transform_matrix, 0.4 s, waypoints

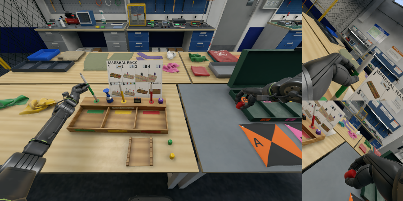R 468 -399 277, 0 0 -100, 100 4 0, 18, tips 14 24 104, 20 54 105, 5 54 105, -9 36 47, -19 35 43. L 704 412 205, 77 -64 0, -64 -77 1, 9, tips 12 -29 105, 17 -51 105, 3 -50 105, -10 -47 103, -23 -47 92. Base. Head 0 45. Camera 135 -1 639, 71 0 -71, 0 -100 0
right matrix: -0.036 0.999 -0.004 0.468 0.999 0.036 -0.002 -0.399 -0.002 -0.004 -1.000 0.277; gripper: 0.018; thumb: 0.014 0.024 0.104; index: 0.020 0.054 0.105; middle: 0.005 0.054 0.105; ring: -0.009 0.036 0.047; little: -0.019 0.035 0.043
left matrix: 0.005 -0.641 0.768 0.704 0.007 -0.768 -0.641 0.412 1.000 0.008 0.001 0.205; gripper: 0.009; thumb: 0.012 -0.029 0.105; index: 0.017 -0.051 0.105; middle: 0.003 -0.050 0.105; ring: -0.010 -0.047 0.103; little: -0.023 -0.047 0.092
base: 0.000 0.000 0.000
head: -0.001 0.786

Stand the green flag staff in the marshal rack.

right matrix: -0.036 0.999 -0.004 0.467 0.999 0.036 -0.001 -0.399 -0.001 -0.004 -1.000 0.277; gripper: 0.003; thumb: 0.014 0.040 0.099; index: 0.018 0.047 0.103; middle: 0.005 0.045 0.101; ring: -0.009 0.037 0.046; little: -0.018 0.035 0.043
left matrix: 0.005 -0.637 0.771 0.708 0.004 -0.771 -0.637 0.410 1.000 0.006 -0.001 0.201; gripper: 0.000; thumb: 0.011 -0.041 0.101; index: 0.017 -0.045 0.103; middle: 0.003 -0.046 0.104; ring: -0.010 -0.046 0.103
